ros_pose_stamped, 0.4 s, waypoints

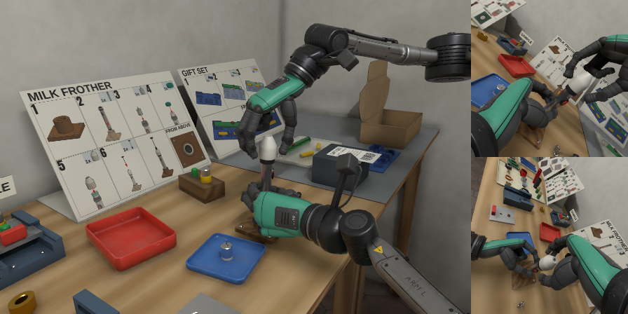R 526 28 169, 5 4 -100, 58 81 6, 46, tips 15 16 124, 23 77 125, 6 77 125, -10 40 66, -21 39 59. L 524 33 86, 64 -74 -18, -76 -64 -7, 16, tips 17 -33 124, 24 -64 125, 10 -63 125, -10 -43 56, -22 -42 51. Base. Camera 196 570 383, 56 -75 -34, -81 -59 -2
right_pose: {position: {x: 0.5257, y: 0.0276, z: 0.1688}, orientation: {x: 0.305, y: 0.952, z: 0.026, w: 0.018}}
right_gripper: {position: 0.0458}
right_thumb: {thumb_x: 0.0149, thumb_y: 0.0164, thumb_z: 0.1242}
right_index: {index_x: 0.0235, index_y: 0.0770, index_z: 0.1254}
right_middle: {middle_x: 0.0061, middle_y: 0.0773, middle_z: 0.1250}
right_ring: {ring_x: -0.0096, ring_y: 0.0399, ring_z: 0.0658}
right_little: {little_x: -0.0209, little_y: 0.0387, little_z: 0.0594}
left_pose: {position: {x: 0.5245, y: 0.0331, z: 0.0860}, orientation: {x: 0.686, y: -0.342, z: 0.593, w: 0.246}}
left_gripper: {position: 0.0157}
left_thumb: {thumb_x: 0.0170, thumb_y: -0.0329, thumb_z: 0.1236}
left_index: {index_x: 0.0240, index_y: -0.0636, index_z: 0.1253}
left_middle: {middle_x: 0.0100, middle_y: -0.0635, middle_z: 0.1253}
left_ring: {ring_x: -0.0100, ring_y: -0.0428, ring_z: 0.0558}
left_little: {little_x: -0.0219, little_y: -0.0416, little_z: 0.0506}
base: {forward: 0.0000, left: 0.0000, turn_left: 0.000}

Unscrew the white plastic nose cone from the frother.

right_pose: {position: {x: 0.5250, y: 0.0269, z: 0.1686}, orientation: {x: 0.306, y: 0.952, z: 0.027, w: 0.015}}
right_gripper: {position: 0.0462}
right_thumb: {thumb_x: 0.0150, thumb_y: 0.0160, thumb_z: 0.1242}
right_index: {index_x: 0.0234, index_y: 0.0771, index_z: 0.1255}
right_middle: {middle_x: 0.0061, middle_y: 0.0774, middle_z: 0.1250}
right_ring: {ring_x: -0.0096, ring_y: 0.0403, ring_z: 0.0652}
right_little: {little_x: -0.0207, little_y: 0.0386, little_z: 0.0595}
left_pose: {position: {x: 0.5216, y: 0.0307, z: 0.0842}, orientation: {x: 0.686, y: -0.343, z: 0.591, w: 0.248}}
left_gripper: {position: 0.0011}
left_thumb: {thumb_x: 0.0193, thumb_y: -0.0711, thumb_z: 0.1037}
left_index: {index_x: 0.0205, index_y: -0.0425, index_z: 0.1168}
left_middle: {middle_x: 0.0050, middle_y: -0.0417, middle_z: 0.1144}
left_ring: {ring_x: -0.0101, ring_y: -0.0430, ring_z: 0.0557}
left_little: {little_x: -0.0214, little_y: -0.0412, little_z: 0.0509}
base: {forward: -0.0001, left: -0.0001, turn_left: 0.000}
